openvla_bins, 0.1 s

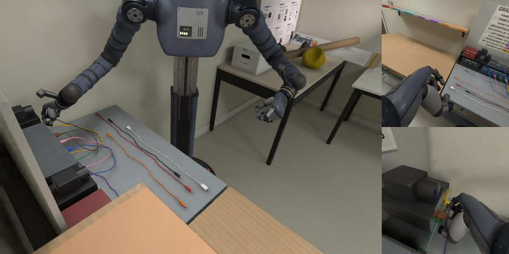R -644 -11 1019, -38 90 22, -73 -44 52, 5, tips 19 33 106, 18 59 108, 6 45 63, -10 43 56, -22 42 51. L 261 -47 924, -80 45 40, 8 -58 81, 13, tips 17 -27 107, 17 -67 108, 6 -44 74, -10 -40 66, -21 -39 60. Base. Camera 786, 6 -81 -59

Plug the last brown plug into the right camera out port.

128 128 128 128 128 128 0 128 126 130 128 129 129 128 128 128 128 129 127 128 128 128 128 128 128 128 128 128 35 128 128 128 128 128 128 128 128 128 128 128 128 128 128 128 128 128 128
